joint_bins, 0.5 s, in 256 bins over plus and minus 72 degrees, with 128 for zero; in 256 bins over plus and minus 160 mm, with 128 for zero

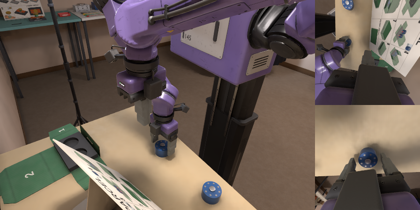R joints 104 -12 44 107 -77 -46 114, 291 42 38, -1 0 -100, 17 -99 0, 77. L joints 135 39 48 120 94 79 -41, 420 146 284, 0 0 -100, 99 15 0, 0. Torso joints 843. Base. Camera 601 490 589, -44 -69 -57, -85 53 1

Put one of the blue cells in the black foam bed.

126 129 129 127 126 125 129 137 128 128 128 128 128 128 128 1 128 128 128 128
